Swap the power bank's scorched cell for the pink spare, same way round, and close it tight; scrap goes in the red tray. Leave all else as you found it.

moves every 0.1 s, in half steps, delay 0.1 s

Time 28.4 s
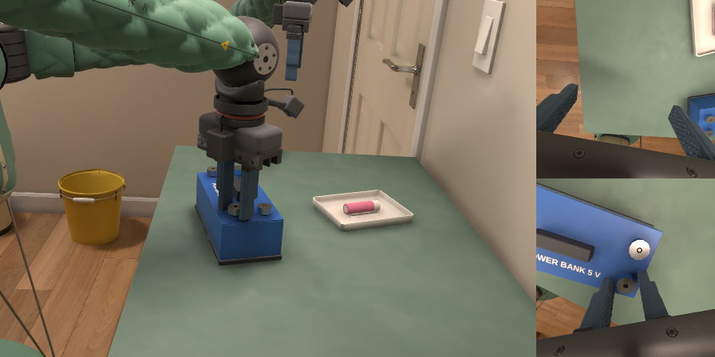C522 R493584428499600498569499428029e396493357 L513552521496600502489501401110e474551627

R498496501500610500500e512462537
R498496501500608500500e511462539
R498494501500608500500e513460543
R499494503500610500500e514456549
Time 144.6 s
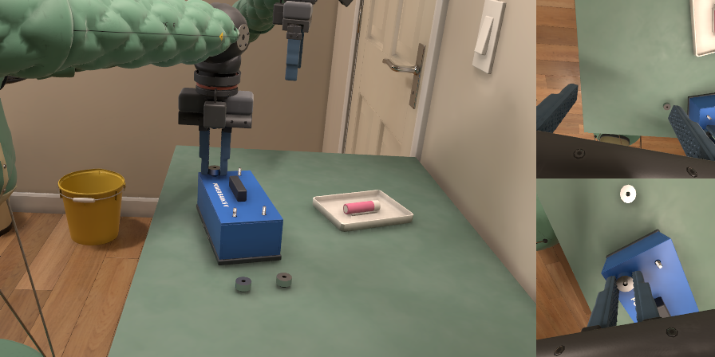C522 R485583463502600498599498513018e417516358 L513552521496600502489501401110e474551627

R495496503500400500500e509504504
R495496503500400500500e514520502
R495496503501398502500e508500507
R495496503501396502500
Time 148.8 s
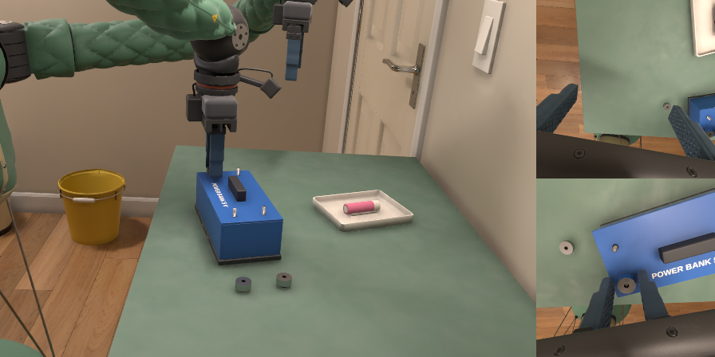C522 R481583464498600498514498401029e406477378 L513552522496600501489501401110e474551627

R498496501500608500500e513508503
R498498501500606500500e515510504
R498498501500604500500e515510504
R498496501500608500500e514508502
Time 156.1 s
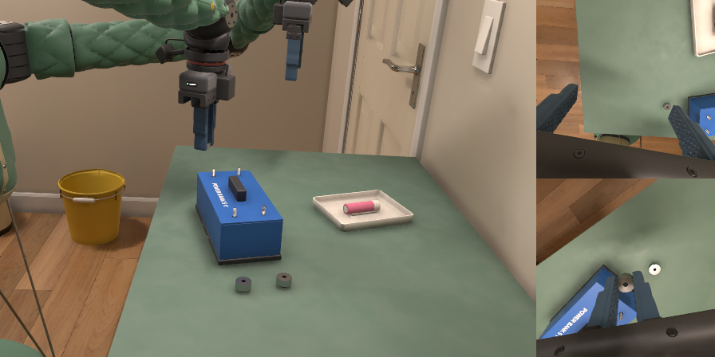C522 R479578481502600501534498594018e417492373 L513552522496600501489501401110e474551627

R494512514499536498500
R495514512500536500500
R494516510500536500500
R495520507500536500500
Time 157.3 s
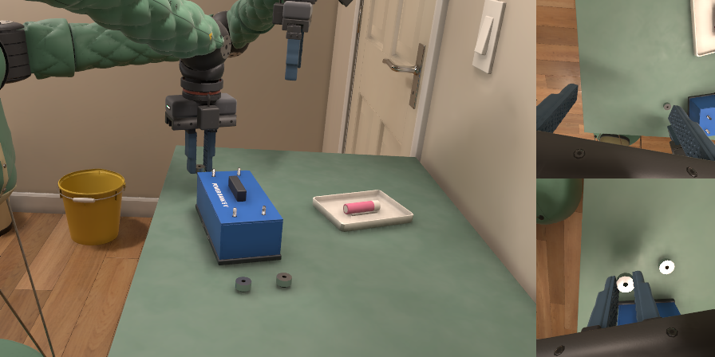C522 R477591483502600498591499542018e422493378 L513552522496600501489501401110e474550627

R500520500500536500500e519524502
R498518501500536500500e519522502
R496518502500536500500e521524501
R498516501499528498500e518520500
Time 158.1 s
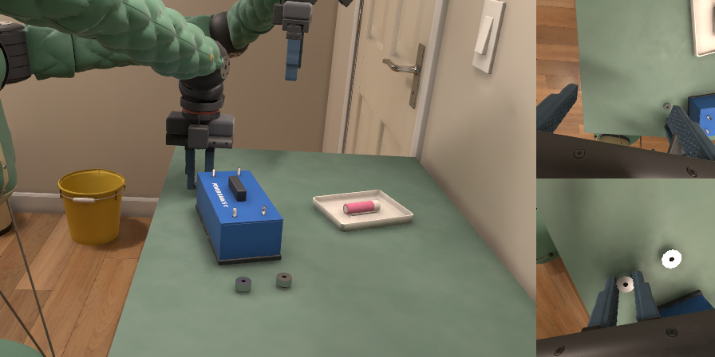C522 R477599482502600498600498502018e425498377 L513552522496600501489501401110e474551627

R498504501
hold
hold
R497498499
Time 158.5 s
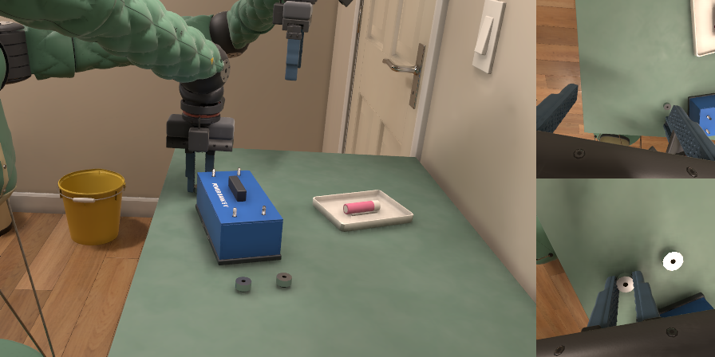C522 R477600482502600497600498503018e426499378 L513552522496600501489501401110e474551627

hold
hold
R498496501
R498496501500500500515
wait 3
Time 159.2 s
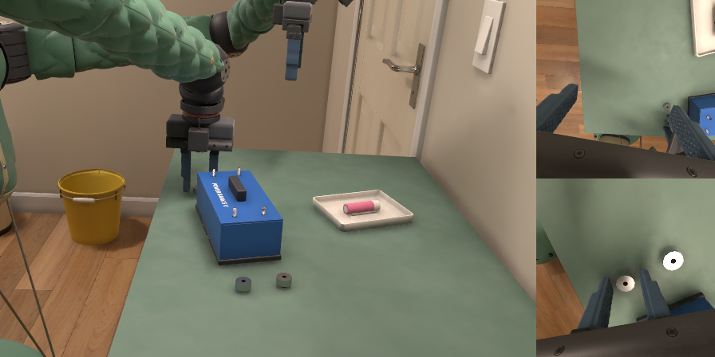C522 R477600482502600497600499503033e426499378 L513552522496600501489501401110e474551627

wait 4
R498478501
R498456501
R498434501e489490496
R498418501e486486494
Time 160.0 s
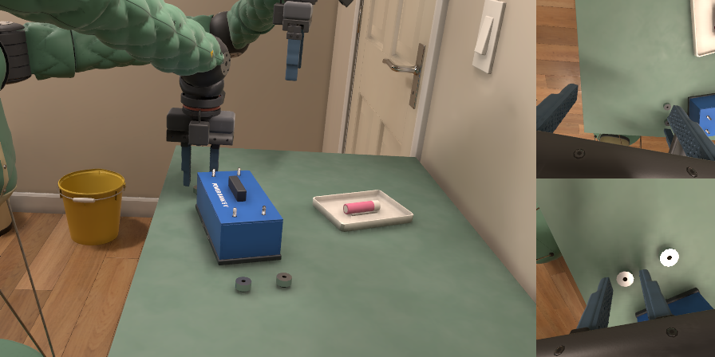C522 R477596482502600497600498503033e424497377 L513552522496600501489501401110e474551627

R500414491500506500500e479480493
R503416479500514500500e471480488
R505428457500524500500e463488476
R506444441500528500500e461496468
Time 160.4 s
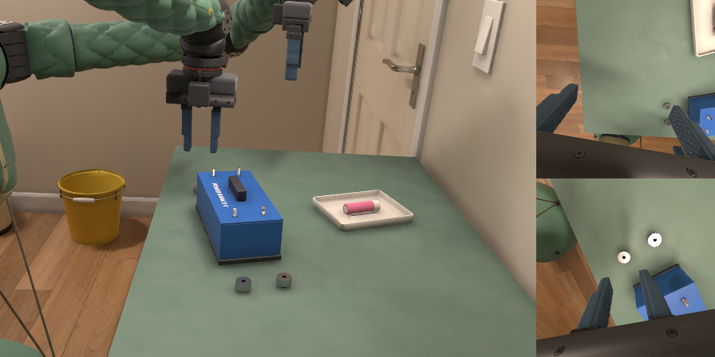C522 R477578480502600498600498498033e417491375 L513552522496600501489501401110e474551627

R507460429500530500500e461504462
R508472422500530500500e462510461
R509482419500532500500e462514461
R508486418498532501500e465516462 L497498499500498500460
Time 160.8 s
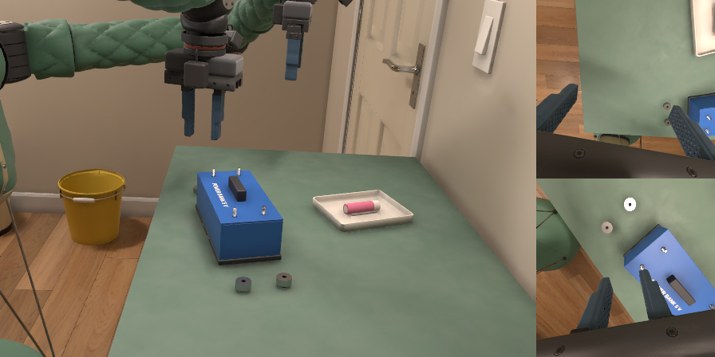C522 R479569465501600498597498476033e406490365 L513552522496600501489501401110e474551627

R507488416498530501500e466520463 L496498491500492500460e503494492
R507488416499530498500e464520464 L493496481500486500460e503482487
R506488419499530498500e468518467 L488498468500476500460e503470483
R505490417498532501500e470518471 L487500457499468498460e502458477
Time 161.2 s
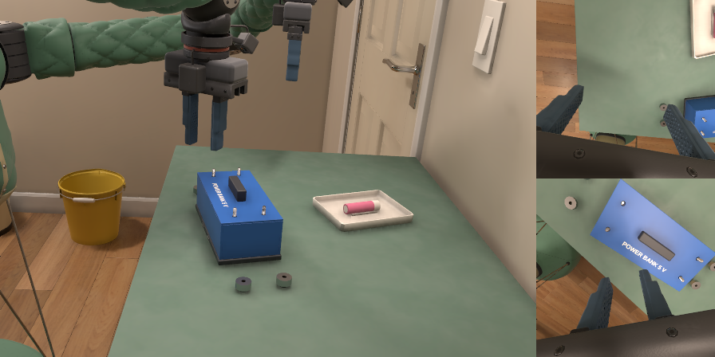C522 R480567447500600497589498454033e395494356 L512552519496600501495501400087e474548627

R503490418498532501500e470518472 L487502453500466500466e503452474
R503490418500532500500e470522472 L486500454500466500500e501450470
R503490418500530500500e471520474 L484498454499466498500e499450471
R502492419497530499500e473522478 L485500456499464498500e499450471
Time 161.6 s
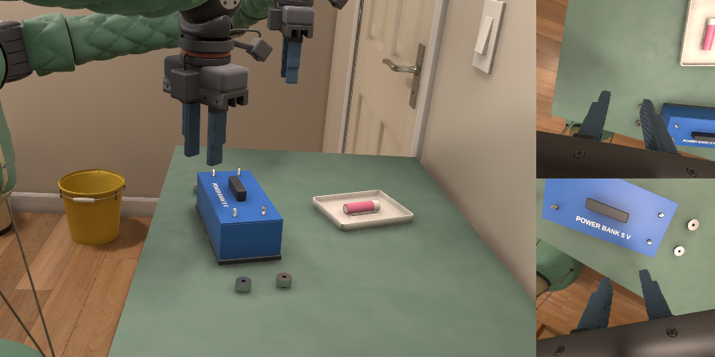C522 R482565428500600498575499434033e386498348 L510553508496600501519502402036e474537622

R503492418497530499500 L486500458498464501500e497452468
R503492418500530500500 L486500458498466501500e503468462
R502492416500532500500 L486500455497466499500e508486458
R502492414498532501500 L486502454500466500500
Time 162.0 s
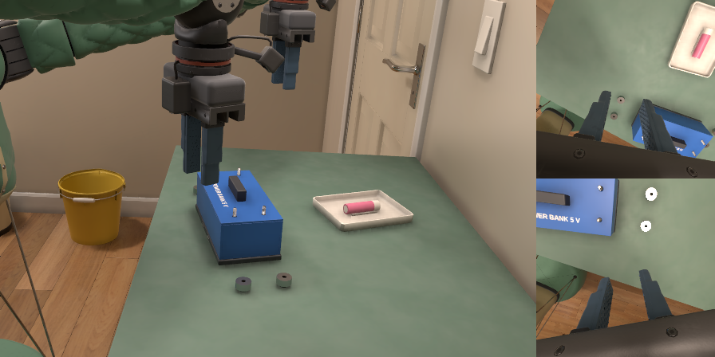C522 R482565410499600498558499419033e377503342 L507553498496600500545501411036e473526616

R501494417498530501500 L484502454500466500500
R501490421499530498500 L484500454499466498500
R499494436497524499500 L485502456499464498500
R498494456498516501500 L485504456500466500500
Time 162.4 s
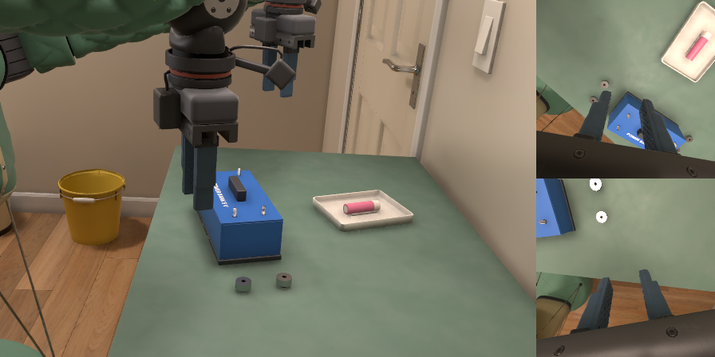C522 R483564391498600498538499407033e369507337 L504555487497600499566501425036e475523608

R498496479498510501500 L486504455498466501500
L487504453498464501500
L486502455500464500500
L482502455499466498500
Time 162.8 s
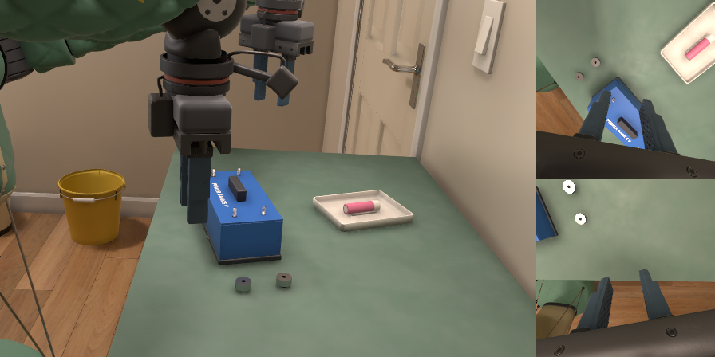C522 R482564385498600498530498405033e367508336 L502556476497600498584501445036e476521599

R498496501 L483504457499466498500
L482508455500466500500e504492451
Re513506500 L484510459500466500500
L482510460499466498500
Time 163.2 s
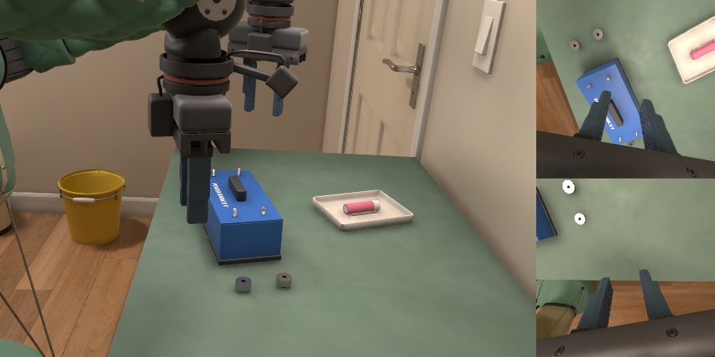C522 R482563385498600497530498405033e367508336 L500558465498600497595501469036e477518590

L483516462499466498500
R497494504 L483518462498466501500
L483522466498466501500
L483526466500466500500
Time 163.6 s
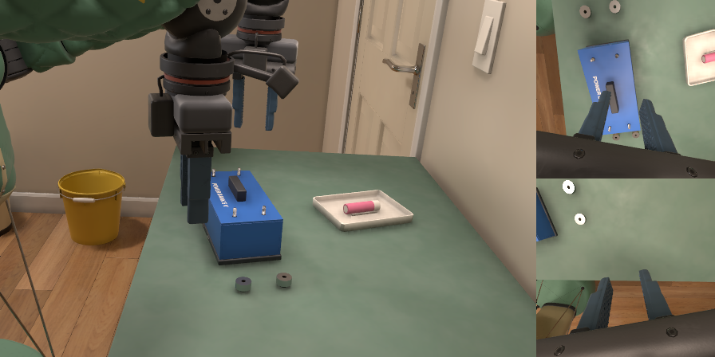C522 R482563385498600497530498405033e368509336 L497561456499600497600501494036e477517583

L483530471500466500500
L482532473499466498500
L486524480499472498500
L488516486500480500500
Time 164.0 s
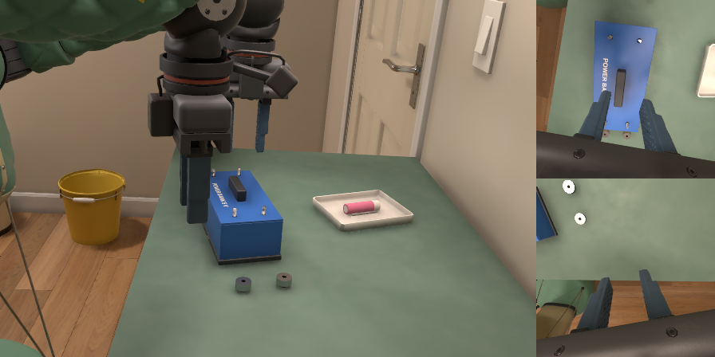C522 R482563385498600497530498405033e368509336 L494568449500600497598501520036e477518576

L492506493498490501500
hold
hold
hold
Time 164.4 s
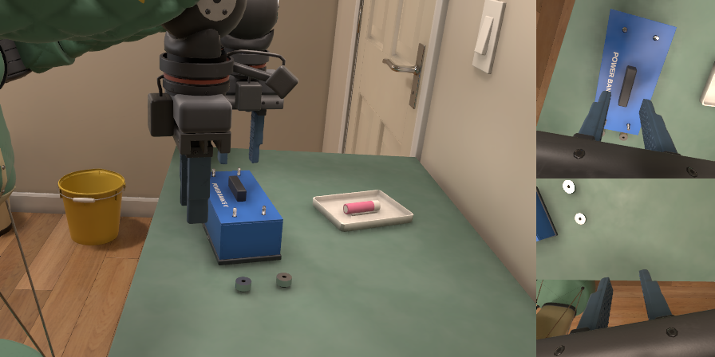C522 R482563385498600497530498405033e368509336 L493571447500600496596501529036e477518575

hold
hold
L497496504
L496494504
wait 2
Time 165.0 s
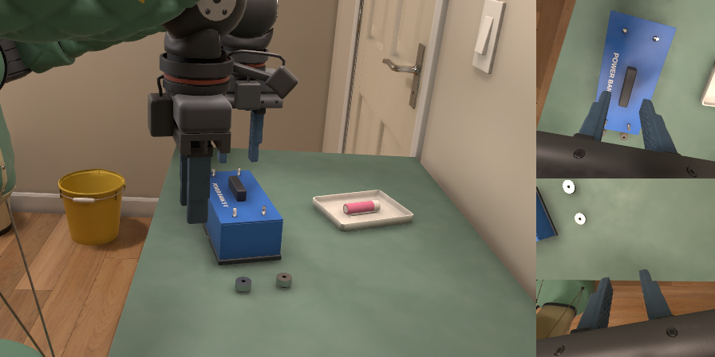C522 R482563385498600497530498405033e368509336 L492570447500600496596501529036e477518575

hold
L500504500
L501512502
L499518503
L499522503
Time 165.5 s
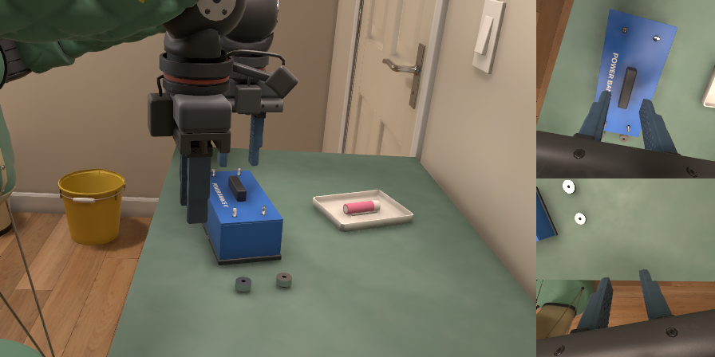C522 R482563385498600497530498405033e368509336 L493573447500600496596501529036e477519575

L499526503e505516488
L499528503
L499526503
L499526503
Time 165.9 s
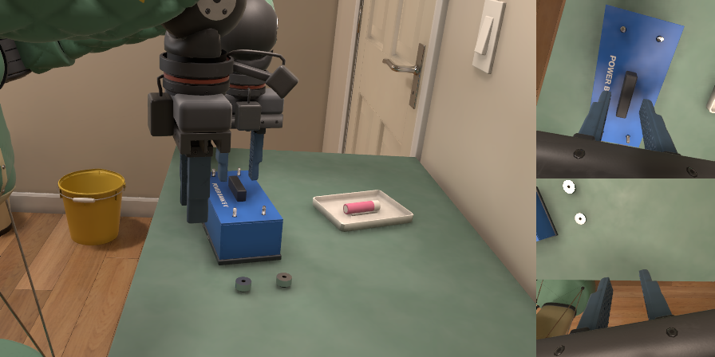C522 R482563385498600497530498405033e368509336 L493579447500600496596501529036e478521575

L501520502
L499514503
L499504503
hold
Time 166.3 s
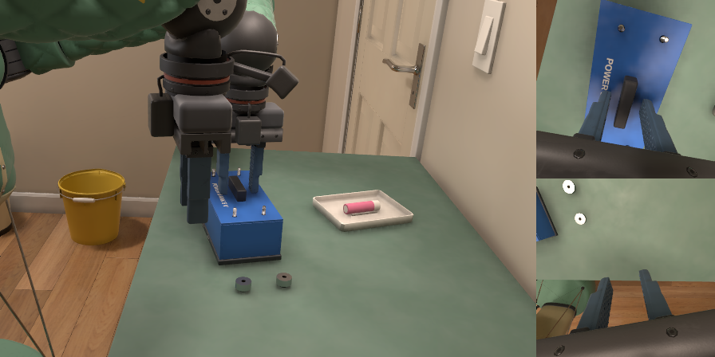C522 R482563385498600497530498405033e368509336 L493583447500600496596501529036e479523575

hold
hold
L499498503500502500464
hold
hold
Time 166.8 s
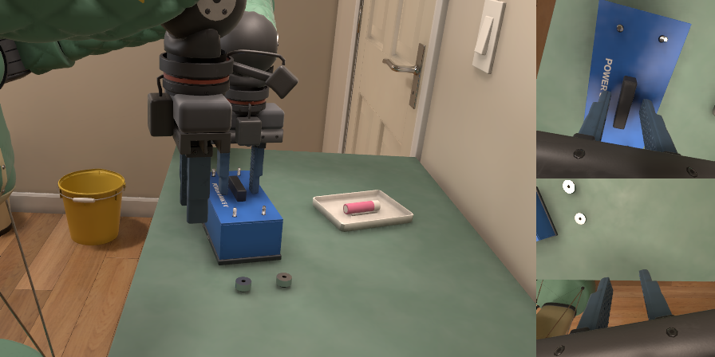C522 R482563385498600497530498405033e368509336 L494583447500600496596501528025e479524575

hold
L499496503
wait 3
L499492503
L499490503
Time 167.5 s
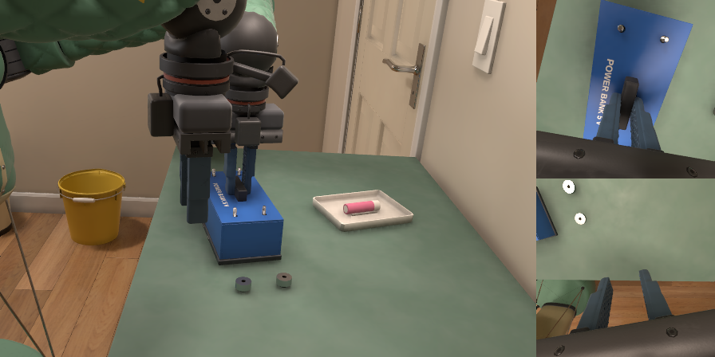C522 R482563385498600497530498405033e368509336 L493583447499600496596502528013e479524575

L499484503
L499480503
L499480503
L497482504
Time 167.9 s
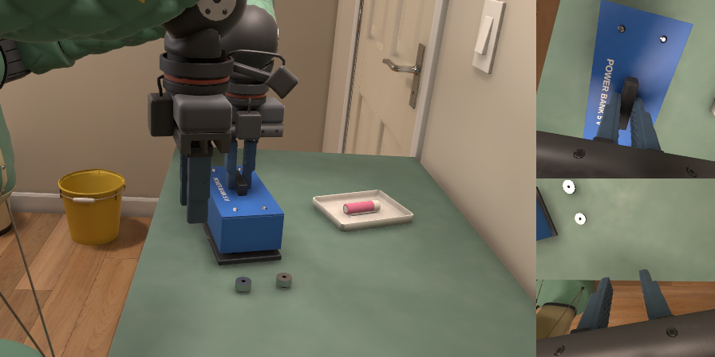C522 R482563385498600497530498405033e368509336 L493581447500600496596502528013e479522575

L497484504
L499486503
hold
hold
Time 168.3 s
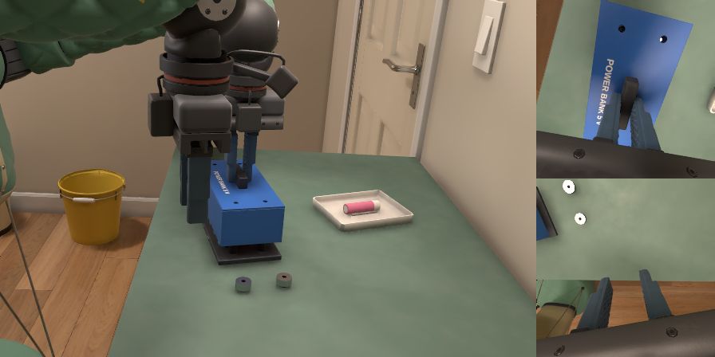C522 R482563385498600497530498405033e368509336 L493578447500600496596502528013e478522575

hold
L499480503
L499464503
L499458503
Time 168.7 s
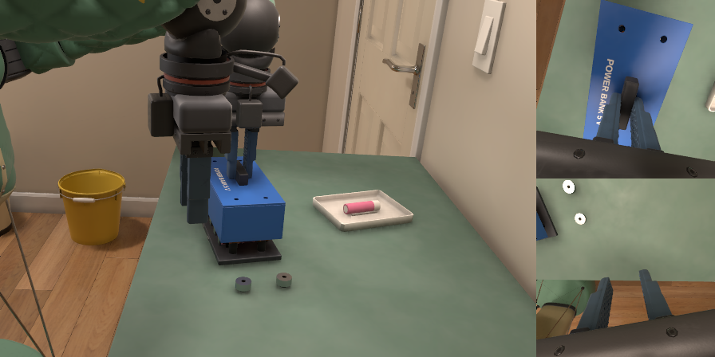C522 R482563385498600497530498405033e368509336 L493576447499600496596502528013e478521575

L499460503
L499456503
L499456503
L498456501
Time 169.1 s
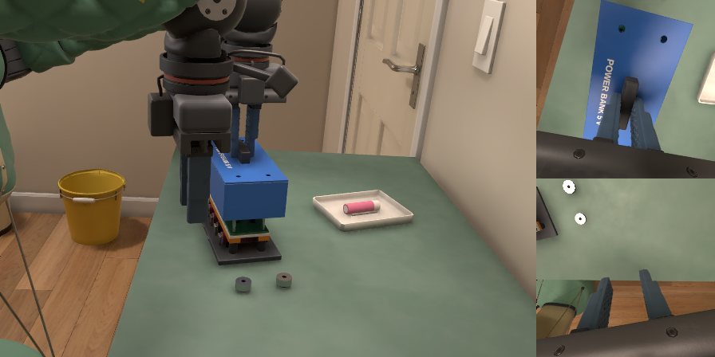C522 R482563385498600497530498405033e368509336 L494568447500600496596501528013e477517575

L496458504
L498460528
L503466555
L507480572e498498555
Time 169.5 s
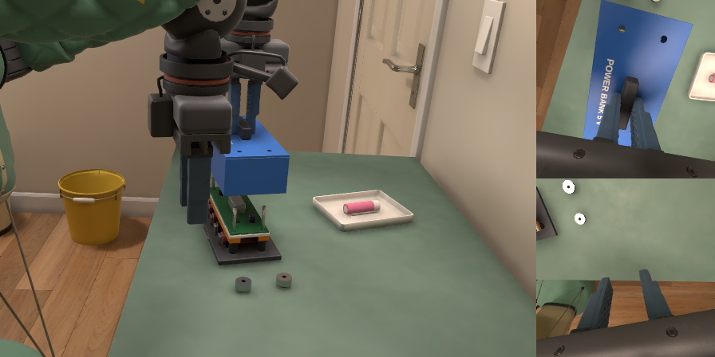C522 R482564385498600497530498405033e368509336 L494560451500600496596501528013e475514577

L507494581
L508498583
L508498579
L508496579
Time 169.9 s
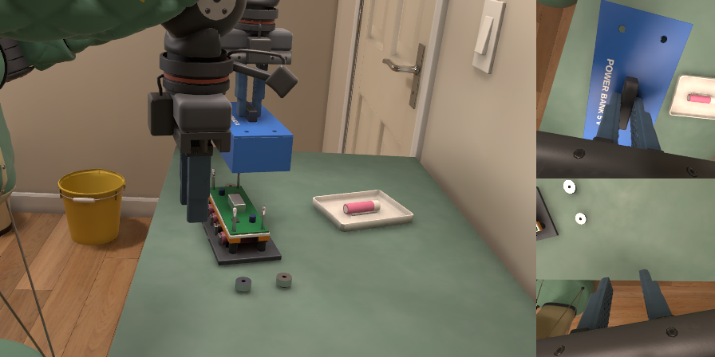C522 R482563385498600497530498405033e368509336 L496559468500600496596501528013e474513592

L508496579
L507494581
L506494580e489508559
L509496580
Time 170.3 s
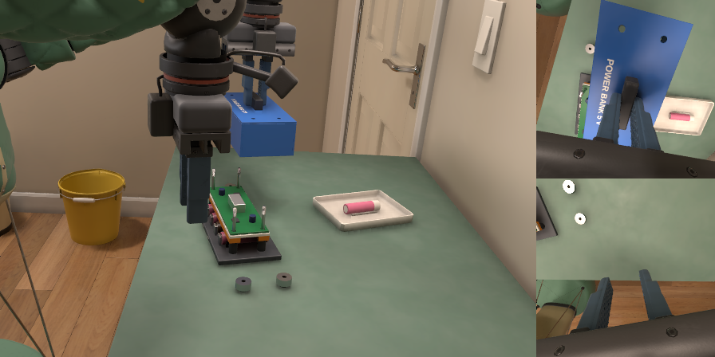C522 R482563385498600497530498405033e367509336 L497558484500600496596501528013e472515608

L512496581
L509498580
L509498580
L507498581e480514557
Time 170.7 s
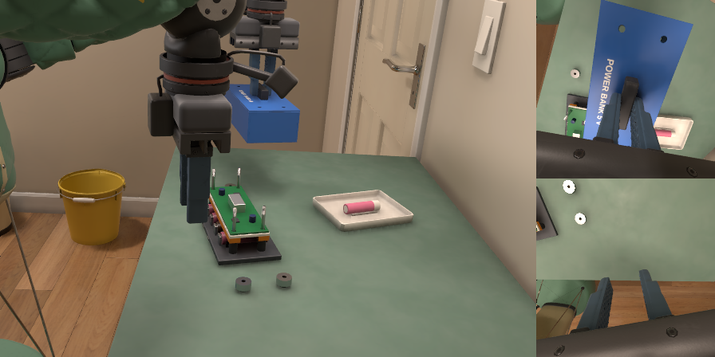C522 R482563385498600497530498405033e368509336 L500559502500600496596501528013e468517623

L506496580e479512556
L506492578e480514553
L506490578e480514553
L504494565
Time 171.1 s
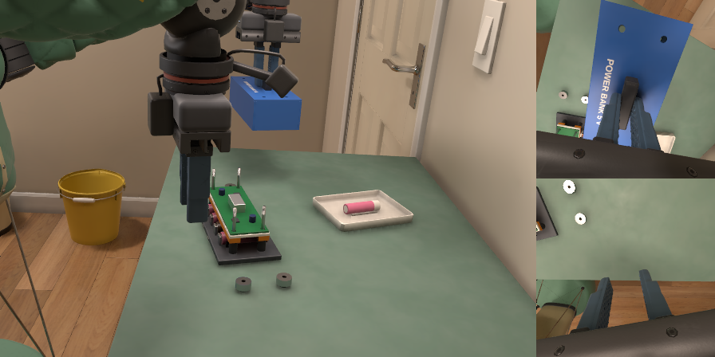C522 R482563385498600497530498405033e367509336 L501558519500600496596501528013e462519638

L502496548
L501498524
hold
L499498503
